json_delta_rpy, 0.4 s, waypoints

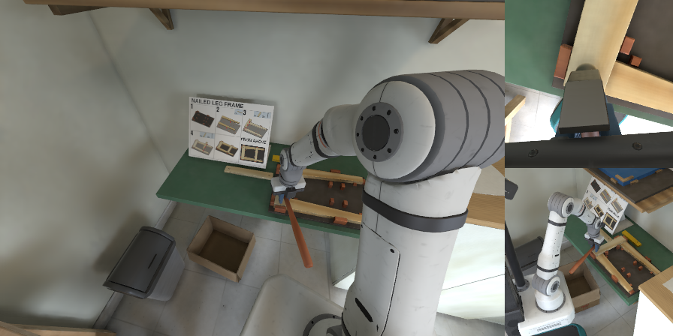R 402 274 900, 1 1 -100, 62 -78 0, 16. Base. Head 29 47. Camera -6 189 1508, 60 33 -73, 49 -87 0

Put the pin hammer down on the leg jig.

{"arm": {"position": {"x": 1.7, "y": 1.0, "z": -23.8}, "rotation": {"roll": 1.2, "pitch": -1.1, "yaw": 0.0}, "grip": 0.00}, "head": {"pan": 0.1, "tilt": 0.0}}
